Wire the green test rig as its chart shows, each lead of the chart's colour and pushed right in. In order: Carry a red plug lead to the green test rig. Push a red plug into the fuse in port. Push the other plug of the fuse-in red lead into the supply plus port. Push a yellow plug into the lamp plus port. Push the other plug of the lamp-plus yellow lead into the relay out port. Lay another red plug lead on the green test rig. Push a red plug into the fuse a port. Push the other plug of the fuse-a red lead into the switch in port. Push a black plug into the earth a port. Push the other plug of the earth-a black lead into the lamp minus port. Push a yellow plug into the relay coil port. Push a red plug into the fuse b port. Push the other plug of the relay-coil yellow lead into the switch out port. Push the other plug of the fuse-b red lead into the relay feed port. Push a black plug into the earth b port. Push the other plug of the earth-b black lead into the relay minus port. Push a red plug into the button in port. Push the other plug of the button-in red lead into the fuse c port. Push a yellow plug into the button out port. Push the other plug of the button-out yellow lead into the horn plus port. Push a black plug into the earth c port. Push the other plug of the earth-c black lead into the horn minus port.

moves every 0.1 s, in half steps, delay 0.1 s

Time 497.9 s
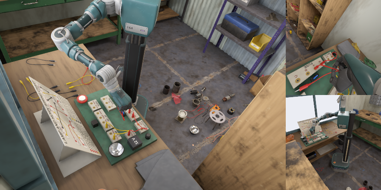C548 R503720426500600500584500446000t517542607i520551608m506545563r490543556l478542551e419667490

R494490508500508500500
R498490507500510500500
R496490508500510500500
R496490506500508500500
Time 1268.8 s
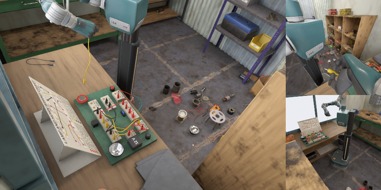C548 R452658501508579561599500487001t518535606i519556608m507545564r490542557l478542551e375619537

hold
hold
hold
hold
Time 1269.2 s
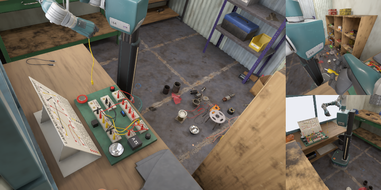C548 R452658501508579561599500487001t518535606i519556608m507545564r490542557l478542551e375619537

hold
hold
hold
hold
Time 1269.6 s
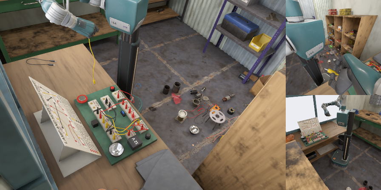C548 R452658501508579561599500487001t518535606i519556608m507545564r490542557l478542551e375619537

hold
hold
hold
hold
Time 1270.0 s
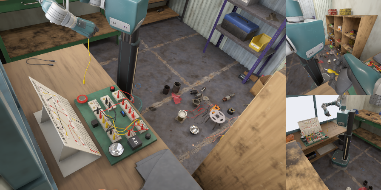C548 R452658501508579561599500487001t518535606i519556608m507545564r490542557l478542551e375619537

hold
hold
hold
hold
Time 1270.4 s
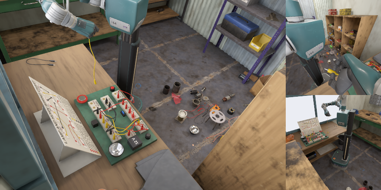C548 R452658501508579561599500487001t518535606i519556608m507545564r490542557l478542551e375619537

hold
hold
hold
R503502501
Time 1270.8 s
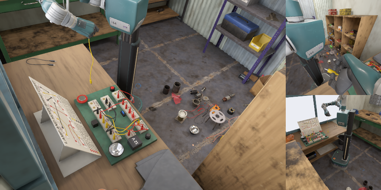C548 R452658501508579561599500487001t518535606i519556608m507545564r490542557l478542551e375619537

R504506501
R504516501
R506524500
R506528500
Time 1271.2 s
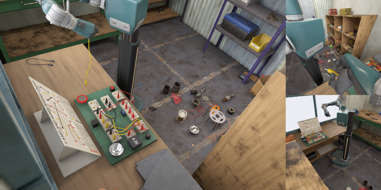C548 R452661501508579561599500487001t518535606i519556608m507545564r490542557l478542551e375620536

R509528501
R507520502
R504512501
hold
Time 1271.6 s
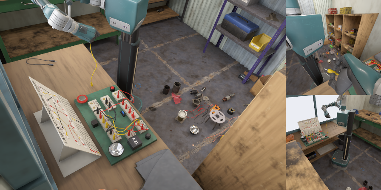C548 R453665501508579561599500487001t518535606i519556608m507545564r490542557l478542551e375622535

hold
hold
hold
hold
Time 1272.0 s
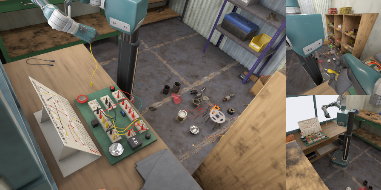C548 R453666501508579561599500487001t518535606i519556608m507545564r490542557l478542551e375622535

hold
hold
R506500500
R509500497498500501500
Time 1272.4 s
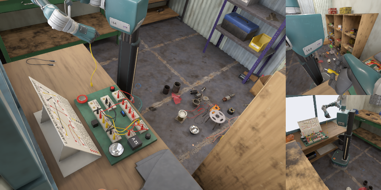C548 R453666501508579561599500487001t518535606i519556608m507545564r490542557l478542551e375622536

R513502494496500499500e504494492
R514504493494500500500
R518506492494500500500
R522506490494500502500
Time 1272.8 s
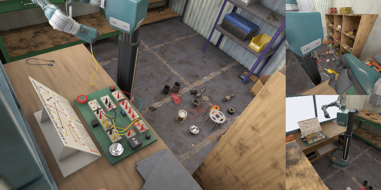C548 R455666499508581559599500487001t518535606i519556608m507545564r490542557l478542551e376621534

R523504488492498503500
R526504485490500501500
R530504483487500500500
R532506483487500500500
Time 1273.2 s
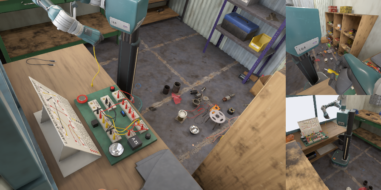C548 R460668496507585553599500487001t518535606i519556608m507545564r490542557l478542551e378621530

R533508480486498503500e516490478
R537512477484498503500
R542514473482500502500
R543514471479500501500
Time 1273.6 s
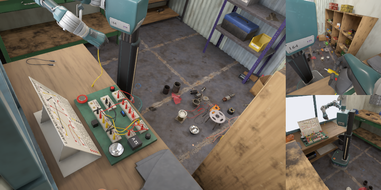C548 R466670491505589545599500489001t518535606i519556608m507545564r490542557l478542551e380619526

R543516471477498501500t501504498e520490472
R545518470473498503500
R548524469470500504500t501505498i500495498
R550530468467500503500t501506497i501494497m500500499r499501499
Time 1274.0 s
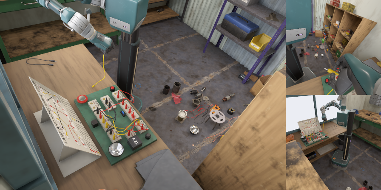C548 R474674484503595530599500490001t519535606i519556608m507545564r490542557l478542551e385617520

R548534469465500503500t501507497
R545538470465500503500t501508497i502493496e528484476
R542540473463498504500t501509496i502492495
R538540474461498505500l500500499
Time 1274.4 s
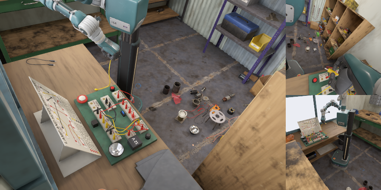C548 R484683476500600503600500490000t519536606i520556608m507545563r489543556l478542551e392614513

R535540478459500503500
R529540480461500503500e544448485
R522536484465500503500
R513532489472498503500e544456487
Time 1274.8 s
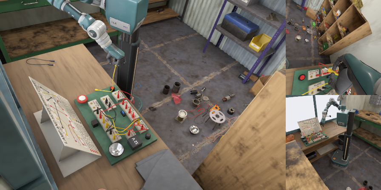C548 R489690470498598479600500491000t519536606i520556608m507545563r489543556l478542551e398608510

R513530494475498502500
R513536494473498501500t500506497i500493496
R511546490467498503500t500503498i499496497
R509548489463500502500i499496498l501500501
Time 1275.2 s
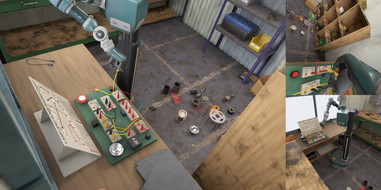C548 R492697468497592462600500492000t519536606i519556608m507545563r489543556l478542551e402607506

R508548491461500503500t500505498
R506546498463500502500i501495497
R503544503465500502500t500506497
R498540507466500501500
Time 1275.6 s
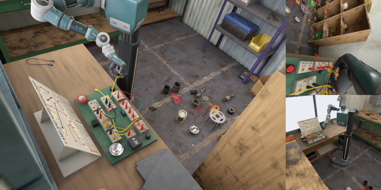C548 R493707466496578437600499492000t519535606i519556608m507545563r489543556l478542551e394641505

R494540506468500500500
R493540504471500501500t500503498i500496498
R494538502473500501500
R498536501475500500500m500500501r500499500
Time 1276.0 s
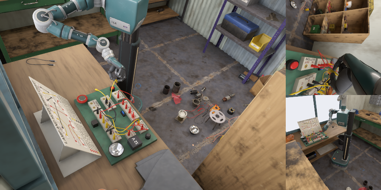C548 R491714466495565424600498492000t519535606i519556608m507545563r489543556l478542551e391656510

R499534503477500501500t500504499
R499532503482500502500
R498532501484500501500e500540525
R499530498487500500500
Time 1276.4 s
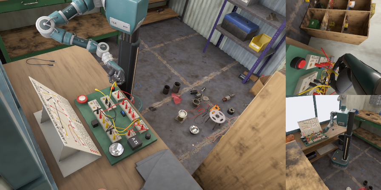C548 R490721466495552415600498492000t519535607i519556608m507545564r490542557l478542551e390671518

R501528497490498501500
R501524497492500501500
R501522497494500500500
R503520497494500500500
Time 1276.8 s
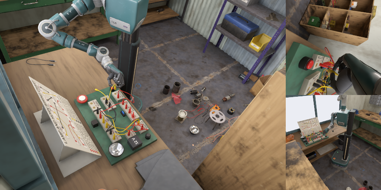C548 R490726465495547412600497493000t519535607i519556608m507545564r490542557l478542551e391676521

R504518499
R504516501496500501500
R504512501
R504508501498500501500
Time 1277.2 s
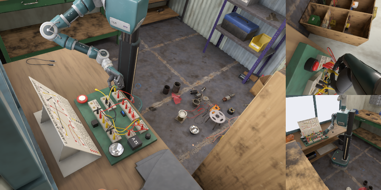C548 R490729465495544411600498493000t519535607i519556608m507545564r490542557l478542551e392680523

hold
hold
R502500499
hold
hold
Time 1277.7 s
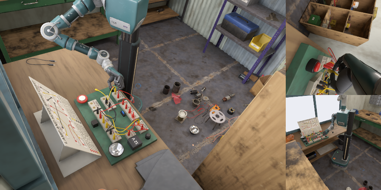C548 R490730465495544410600498493000t519535607i519556608m507545564r490542557l478542551e392681523

R503500501
hold
hold
hold
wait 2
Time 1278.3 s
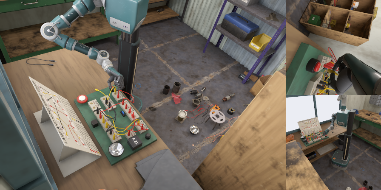C548 R490730465495544410600498493000t519535607i519556608m507545564r490542557l478542551e392681523

hold
R503504503496500501500
R504506505492498503500
R503506508491498503500
R503506508489498504500
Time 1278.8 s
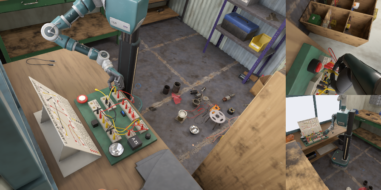C548 R490731465495541409600498494000t519535607i519556608m507545564r490542557l478542551e392682524

R503508508489500504500
R504506507491500505500
R504504505
hold
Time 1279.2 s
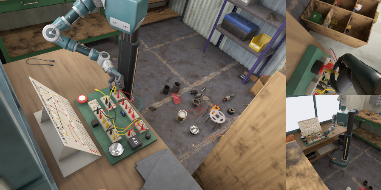C548 R491732466494535406600501494000t519535607i519556608m507545564r490542557l478542551e393685527

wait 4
R502500499
R502502499
hold
R503502501
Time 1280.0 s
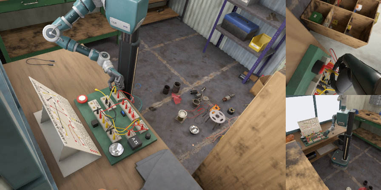C548 R490732466494535406600501494000t519535607i519556608m507545564r490542557l478542551e393686527

R503502501
R503504501
hold
R503502501
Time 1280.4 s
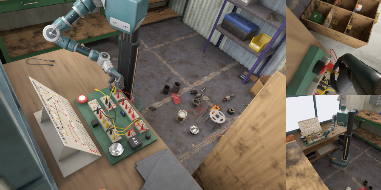C548 R490733466494535406600501494000t519535607i519556608m507545564r490542557l478542551e393686527

R503502501
hold
R503502501
R503502501
R503502501
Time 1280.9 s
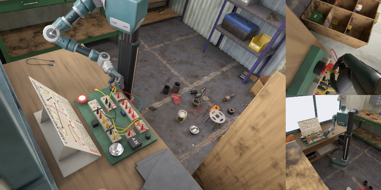C548 R490733466494535406600501494000t518535607i519556608m507545564r490542557l478542551e393686527

R503502501
hold
R502502499
R502504499
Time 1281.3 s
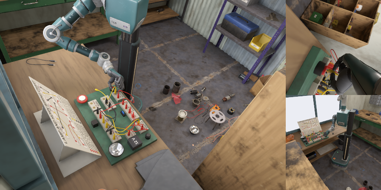C548 R491733466494535406600501494000t518535607i519556608m507545564r490542557l478542551e394687527

hold
R503500501t500504498i501496498
Rt500505497i501495498
Rm500500499
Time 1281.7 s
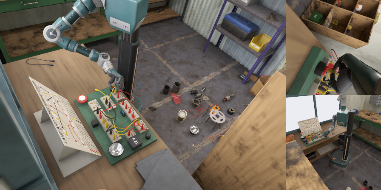C548 R491734466494535406600501494000t518535607i519556608m507545564r490542557l478542551e394687527

Rr500501499
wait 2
Ri501496498l500500499
Ri501495497
R503502501t501506497
hold
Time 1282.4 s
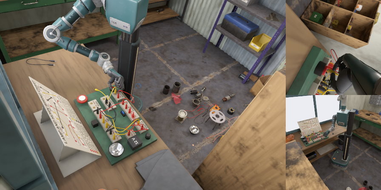C548 R491734466494535406600501494000t518535606i519556608m507545563r490543556l478542551e394687527

R503502503
Rt501507497i501494497
Rt501508496i501493496
Rt501510495i501491495
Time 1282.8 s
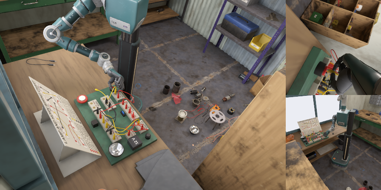C548 R491734467494535406600501494000t518535606i519556608m507545563r490543556l478542550e394687528

Rt501511494i502490494
Rt502512494
Rt502513493i503489493
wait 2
R503504501
hold
R503504501
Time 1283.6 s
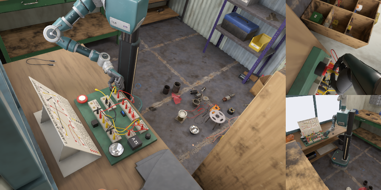C548 R491734467494534406600501494000t518535606i519556608m507545563r490543556l478542550e394687528

hold
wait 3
R503506501
R503508501
hold
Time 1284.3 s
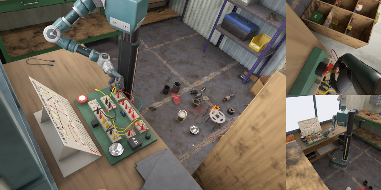C548 R491734467494535406600501494000t518535606i519556608m507545563r490543556l478542550e394687528

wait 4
R502504499
R502506499
hold
R503504501500500500500
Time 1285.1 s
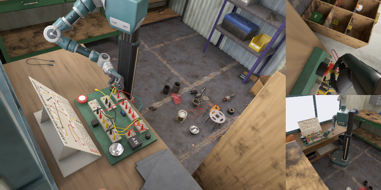C548 R490735466494534406600501494000t518535606i519556608m507545563r490543556l478542550e394687528

hold
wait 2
R502506499
hold
hold
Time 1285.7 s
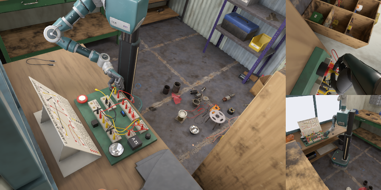C548 R490735466494534406600501494000t517536606i519556608m507545563r490543556l478542550e394688528

R503506501500500500500
hold
hold
hold
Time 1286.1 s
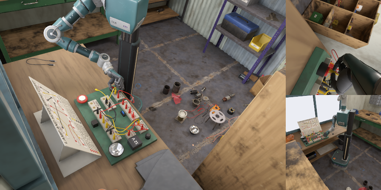C548 R491735466494534406600501494000t517536606i519556608m507545563r490543556l478542550e394688528

R503508501t503514492i503487492
R503510501
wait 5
R501510502
R501512502
